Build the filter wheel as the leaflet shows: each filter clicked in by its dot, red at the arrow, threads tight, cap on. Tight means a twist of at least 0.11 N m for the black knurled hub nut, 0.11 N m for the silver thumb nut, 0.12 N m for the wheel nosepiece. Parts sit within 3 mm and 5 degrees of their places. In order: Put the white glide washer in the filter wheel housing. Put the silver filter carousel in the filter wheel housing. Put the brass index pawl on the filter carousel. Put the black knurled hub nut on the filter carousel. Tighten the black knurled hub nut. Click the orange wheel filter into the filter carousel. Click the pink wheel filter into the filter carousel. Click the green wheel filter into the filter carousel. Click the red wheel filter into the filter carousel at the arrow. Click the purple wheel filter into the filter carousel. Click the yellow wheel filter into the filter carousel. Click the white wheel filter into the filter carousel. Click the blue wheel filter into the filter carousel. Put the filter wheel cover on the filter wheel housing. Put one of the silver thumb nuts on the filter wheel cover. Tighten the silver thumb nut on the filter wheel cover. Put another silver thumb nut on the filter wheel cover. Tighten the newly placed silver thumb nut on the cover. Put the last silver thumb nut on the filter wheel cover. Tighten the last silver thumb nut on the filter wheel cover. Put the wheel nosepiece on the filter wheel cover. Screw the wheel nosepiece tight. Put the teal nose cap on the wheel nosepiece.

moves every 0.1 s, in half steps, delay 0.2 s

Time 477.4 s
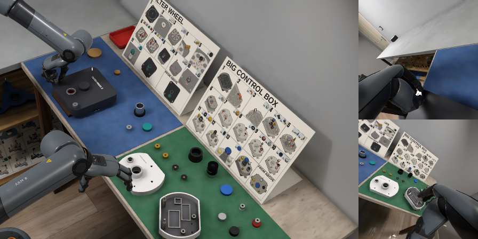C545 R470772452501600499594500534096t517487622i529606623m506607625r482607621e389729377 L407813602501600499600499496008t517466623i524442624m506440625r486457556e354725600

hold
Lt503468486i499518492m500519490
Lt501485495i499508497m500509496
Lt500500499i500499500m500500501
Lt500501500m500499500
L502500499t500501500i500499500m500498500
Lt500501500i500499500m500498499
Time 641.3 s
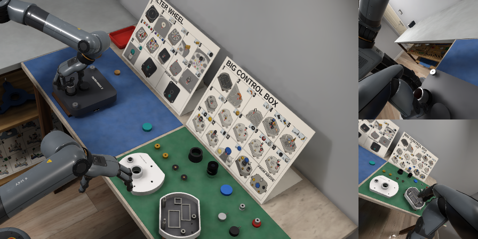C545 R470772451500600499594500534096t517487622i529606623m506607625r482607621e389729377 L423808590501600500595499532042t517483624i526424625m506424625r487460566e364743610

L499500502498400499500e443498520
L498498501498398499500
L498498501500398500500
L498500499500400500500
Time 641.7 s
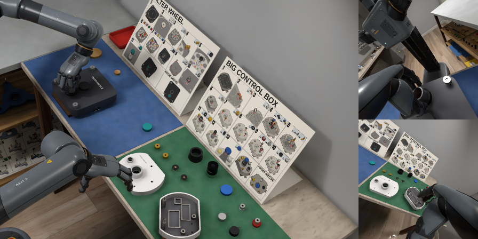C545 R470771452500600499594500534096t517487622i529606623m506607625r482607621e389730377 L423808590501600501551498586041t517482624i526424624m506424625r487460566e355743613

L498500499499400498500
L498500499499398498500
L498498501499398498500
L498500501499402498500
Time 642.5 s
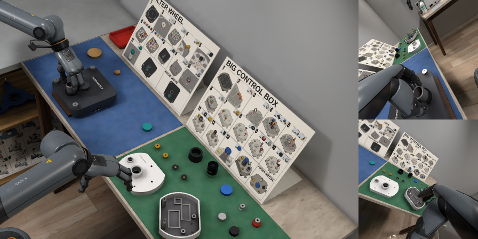C545 R470772452500600499594500534096t517487622i529606623m506607625r482607621e389729377 L422808590498600501419498559041t517482624i526424624m506424625r487460566e321736613

L499498496499430498500
L501498496501446498500
L501500498501468498500
L501500498501482498500
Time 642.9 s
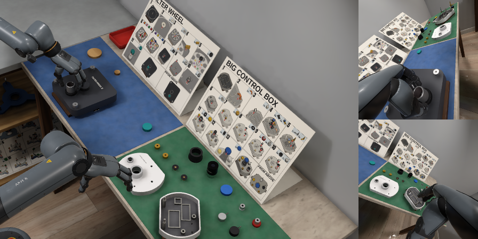C545 R470772452500600499594500534096t517487622i529606623m506607625r482607621e389729377 L421808590498600500400498509041t517482624i526424624m506424625r487460566e314735611

L500500500500488500500
L500500500500488500500
L500500500500488500500
L499500498500488500500
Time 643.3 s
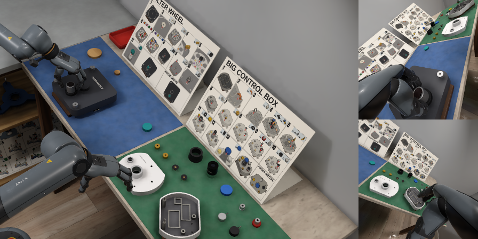C545 R470772452500600499594500534096t517487622i529606623m506607625r482607621e389729377 L422808590499600500400499494041t517482624i526424624m506424625r487460566e313735611

L499500498500488500500
L500500500500488500500
L501500502500488500500
L500500500500488500500e501512504
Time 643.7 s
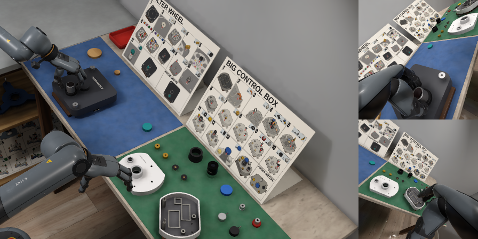C545 R470772452500600499594500534096t517487622i529606623m506607625r482607621e389729377 L422808589499600500401499485041t517482624i526424624m506424625r487460566e314736611

L500500500500488500500e501516504
L498502499500488500500e501514504
L500498500500488500500e503512503
L500500500500488500500e504516505
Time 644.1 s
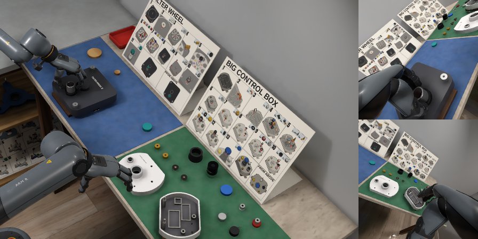C545 R470771452501600499594500534096t517487622i529606623m506607625r482607621e389730377 L422809589498600500403498476041t517482624i526424624m506424625r487460566e314738612

L500500500502486499500e504518505
L499500498500472500500e510548514
L501498498500452500500e523598523
L499500504500446500500e530604519
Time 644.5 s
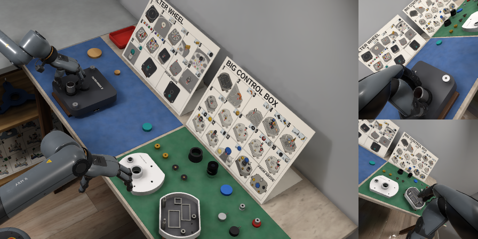C545 R470772452500600499594500534096t517487622i529606623m506607625r482607621e389730377 L422809589499600500406499465041t517482624i526424624m506424625r487460566e315741613

L501500502500458500500
L502498499502476501500
L501498498502490501500
hold
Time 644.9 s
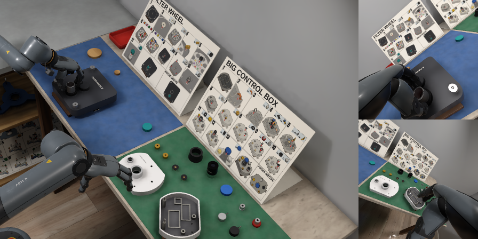C545 R470772452501600499594500534096t517487622i529606623m506607625r482607621e389730377 L422808589499600499423498436041t517482624i526424624m506424625r487460566e320758616

hold
Lm500501500
Lt500494500i499506500m500507500
L500500500t500488500i499511500m500512500
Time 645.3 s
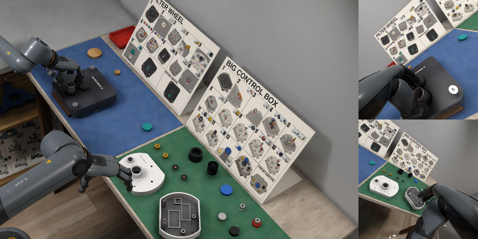C545 R470772452501600499594500534096t517487622i529606623m506607625r482607621e389730377 L422808589499600500425499434041t517482624i526424624m506424625r487460566e322761616

Lt500495500i499505500m500504500
Lt500492498i500503499m500503498r500500499
Lt501483495i500506498m500506497r500500497
Lt502474491i499512496m500512495
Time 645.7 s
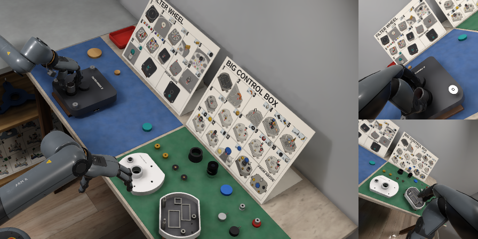C545 R470772452500600499594500534096t517487622i529606623m506607625r482607621e389730377 L422808589499600500424499434028t517476624i525431625m506432625r487460566e322760616

L501498502500506500500i499512497r500500497
L502498501500516500500t503474492i499513497m500512496r500500497
L502498499500530500500
L502498499499542498500t503474491r500500497
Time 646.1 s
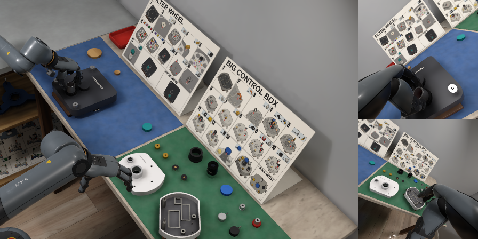C545 R470772451500600499594500534096t517487622i529606623m506607625r482607621e389730377 L422808589498600500422498437023t517473623i525432624m506434624r487460563e321760616

L502498499499554498500
L500500500500566500500r500499497
L500500500500572500500
L500500500498572501500
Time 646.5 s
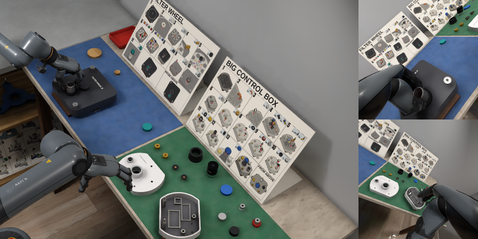C545 R470771452501600499594500534096t517487622i529606623m506607625r482607621e389730377 L422808589498600500406499467023t517473623i525433624m506434624r487460559e315750614

L501500502498572501500i499513496r500499499
L499500502500572500500
L499500502500574500500
L500500500500574500500
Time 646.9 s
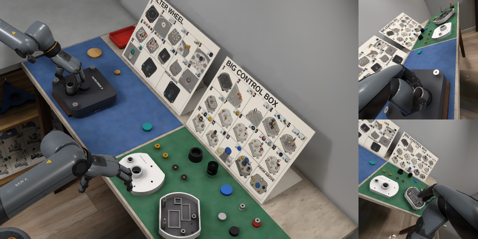C545 R470772452501600499594500534096t517487622i529606623m506607625r482607621e389730377 L422808590498600501402498520023t518473623i525432624m506434624r487458557e313739611

L499500498500574500500
L499500498500574500500e542574517
Re500500500 L499500498500476500500t497475492i499515496r500499499e488472493
L497500497
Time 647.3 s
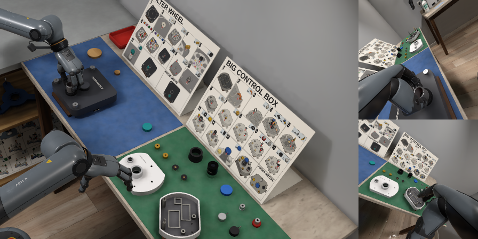C545 R470772452501600499594500534096t517487622i529606623m506607625r482607621e389730377 L422808590500600501426499568022t521472623i526431624m506435624r487458557e317752615

hold
hold
hold
L498500501500504500500t504472489i499516495m500512495
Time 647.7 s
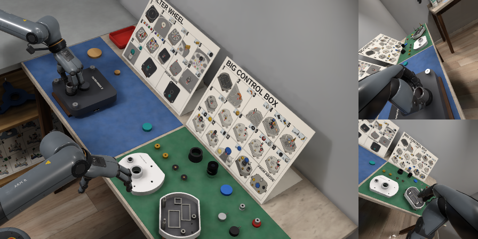C545 R470772451501600499594500534096t517487622i529606623m506607625r482607621e389730377 L422808590500600501416499554023t515472623i525432625m506435624r486457556e316748614

L500500500500510500500t504470488i499517494m500513494
L498500499500512500500t504470488i499518494m500514494
L498500499500512500500
L498500499501512502500
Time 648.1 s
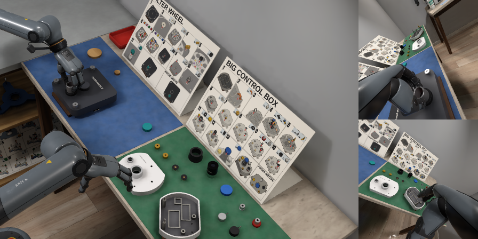C545 R470772451500600499594500534096t517487622i529606623m506607625r482607621e389730377 L422808590500600501418499558022t517472623i525432624m506435624r486457556e316749614

L497500497501512502500
L497500497500510500500
L498498499500496500500
hold
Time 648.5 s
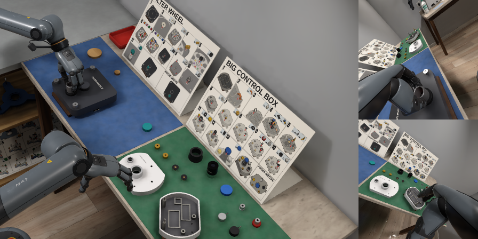C545 R470772452500600499594500534096t517487622i529606623m506607625r482607621e389730377 L422808591500600501423499564022t518472623i526431624m506435624r486457556e317752615

hold
hold
hold
hold
hold
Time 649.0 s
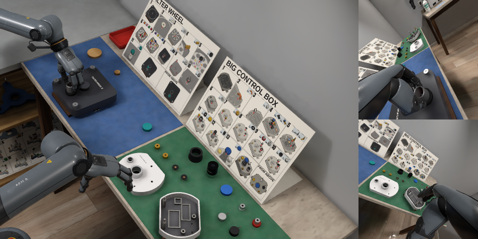C545 R470772452500600499594500534096t517487622i529606623m506607625r482607621e389730377 L422808591500600501421499562022t518472623i526431624m506435624r486457556e317751615

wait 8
L498500499500504500500t500470488
L498500499500508500500
L498500501500508500500
L498500499501508502500
L499500498501508502500
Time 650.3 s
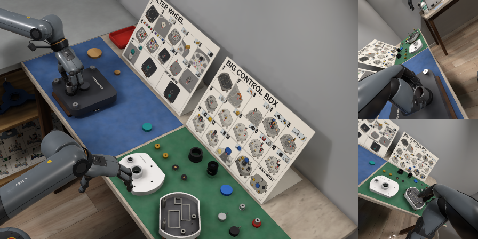C545 R470772452500600499594500534096t517487622i529606623m506607625r482607621e389730377 L422808591500600501423499564022t518472623i526431625m506435624r486457556e317752615

L499500498500508500500
L498500499500506500500
hold
hold
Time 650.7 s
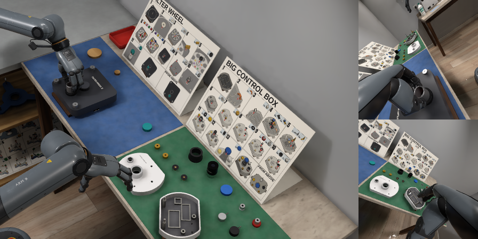C545 R470772452500600499594500534096t517487622i529606623m506607625r482607621e389730377 L422808591500600501426499567022t517471623i526431625m506436624r486457556e318754615

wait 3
Lt504471489i498520494
hold
hold
L500500500500500500500
hold
L498498499
hold
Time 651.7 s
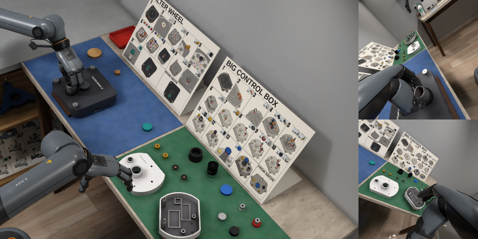C545 R470772452500600499594500534096t517487622i529606623m506607625r482607621e389730377 L422808591500600501426499567021t515471623i526431625m506436624r486457556e318754616

Lt504474490i499518494m500511495
Lt502488497i499508498m500505498
Lt500501500i500499500m500499500
hold
Lt500501500i500499500m500498500
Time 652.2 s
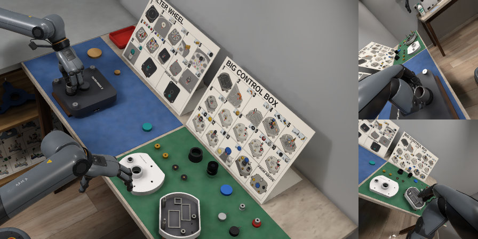C545 R470772452500600499594500534096t517487622i529606623m506607625r482607621e389730377 L422808591500600501426499567022t516472623i526430625m506436624r486457556e318754616

Lt500502500i500498500m500498500
Lt500503500i500497500m500496500
L500500500t501510500i501492500m500489500r500502504
Li501494500m500489500r500503506
Li500498500m500494500r500502507
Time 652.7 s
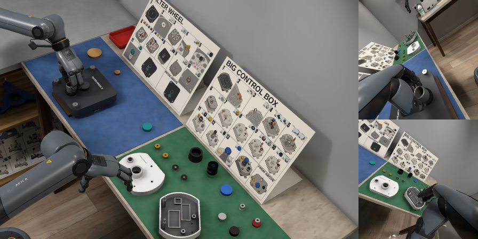C545 R470772452500600499594500534096t517487622i529606623m506607625r482607621e389730377 L422808591500600501426499568029t515475623i526427625m506432624r486457556e318754616

Lr500501506
Lr500500504
Li500501500r500500503
hold
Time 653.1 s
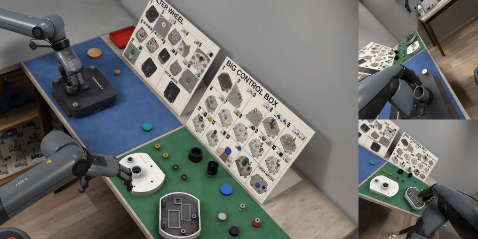C545 R470772452500600499594500534096t517487622i529606623m506607625r482607621e389730377 L422808591500600501426499568045t516483623i526422625m506422624r487460564e318754616

hold
L499494498
L498486499500502500500
L498474499
L504466499
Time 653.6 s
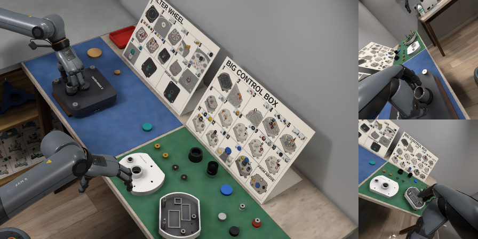C545 R470772452500600499594500534096t517487622i529606623m506607625r482607621e389730377 L422808591500600501426499568045t516484623i526423625m506423624r487460567e318754616

L517462493500496500500
L532466487500492500500
L552484479500490500500
L569498472500488500500
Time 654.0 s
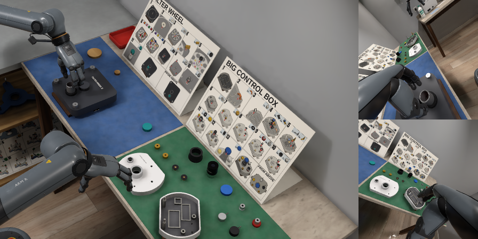C545 R470772452501600499594500534096t517487622i529606623m506607625r482607621e389730377 L423801590500600501426499567045t516484623i526423625m506423624r487460567e319753616

L578504468500486500500
L576506468500484500500i500499500
L576506468500484500500
L578506468501484498500
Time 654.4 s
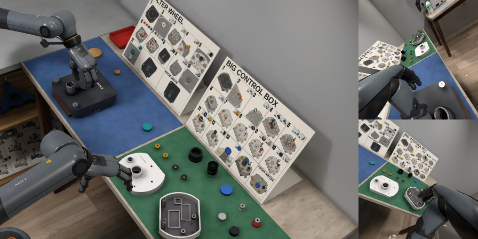C545 R470772452501600499594500534096t517487622i529606623m506607625r482607621e389730377 L437799585499600501421499561045t516484623i526423625m506423624r487460567e333763617

L578506468501484498500
L576506468499486498500m500499500
L578506468499486498500
L580506467501484498500
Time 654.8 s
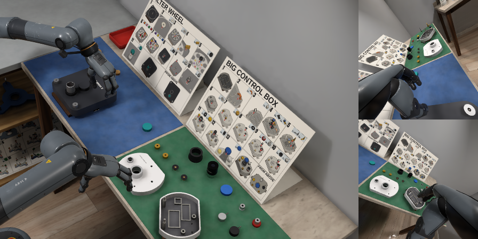C545 R470772452501600499594500534096t517487622i529606623m506607625r482607621e389730377 L454800578499600501414498551045t516484623i526422625m506423624r487460567e350770614

L581506469501484498500
L581506469499484498500t500501500
L577506470499484498500
L572504469501486498500
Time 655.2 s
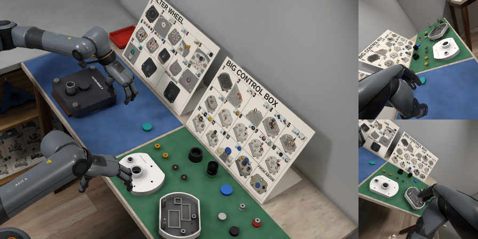C545 R470772452501600499594500534096t517487622i529606623m506607625r482607621e389730377 L471802571499600501409498541045t516484623i526422625m506422624r487460567e367773608

L570508468501486498500
L566516469499486498500
L548534480499490498500e534502466
L527550492
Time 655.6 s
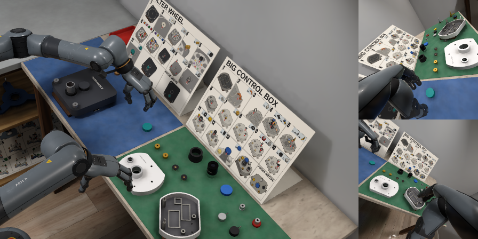C545 R470772452501600499594500534096t517487622i529606623m506607625r482607621e389730377 L487803564499600501405498531046t516485623i526422625m506422624r487460567e381773598

L508554500
L501552502
L500542500
L502538499
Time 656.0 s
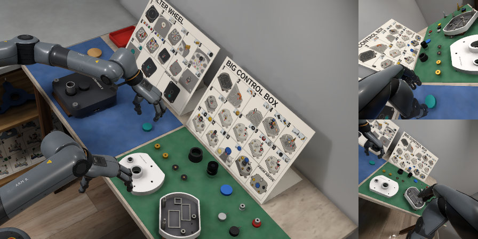C545 R470772451500600499594500534096t517487622i529606623m506607625r482607621e389730377 L494812561499600501404499527046t516485623i526422625m506422624r487460567e386775592

L502528499500498500500
L501522502
L499516502
L500510500
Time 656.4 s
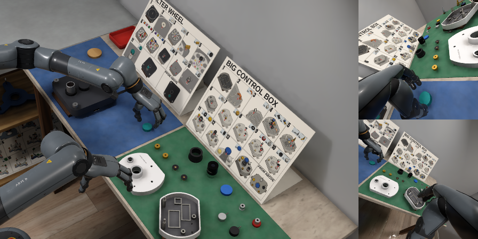C545 R470772451500600499594500534096t517487622i529606623m506607625r482607621e389730377 L495820561499600501404499526046t516485623i526422625m506422624r487460567e385778591

L499506498
hold
L500500500
hold
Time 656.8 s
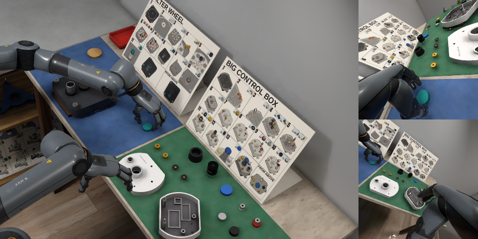C545 R470772452501600499594500534096t517487622i529606623m506607625r482607621e389730377 L495823561499600500403499526046t516485623i526422625m506422624r487460567e385779591

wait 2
L500502500
L498504499t501499500i500501500
L498506499m500501500
L498508501m500499500
L498508501m500501500
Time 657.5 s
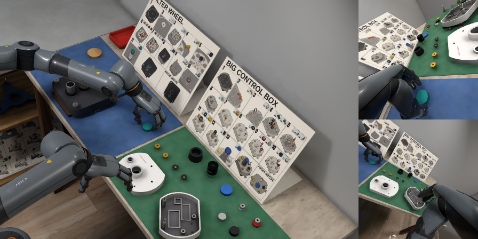C545 R470772452500600499594500534096t517487622i529606623m506607625r482607621e389730377 L494823561499600501403499526046t516485623i526422625m506422624r487460567e385780591

L498508501
L498506501
hold
L500502500
